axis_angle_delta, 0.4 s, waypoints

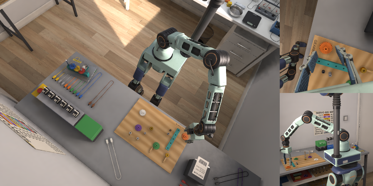R 378 456 60, 0 0 -100, 84 54 0, 62. Base. Camera 781 187 1173, -39 -14 -91, -56 82 11

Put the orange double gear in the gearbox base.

position: -0.2 0.1 -2.7; rotation: 0.96 -0.28 0.03 0.2
base: 0.0 0.0 0.0
